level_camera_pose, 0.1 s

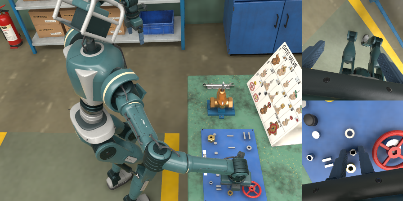R 227 1179 607, 3 98 19, 99 0 -14, 24. L -165 909 1329, 0 100 0, 53 0 -85, 110. Base. Camera 1196, -7 72 69, 100 9 0
R557795402503598519599500486024 L459727582500600500553500415110 B500500500

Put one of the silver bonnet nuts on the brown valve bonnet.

hold
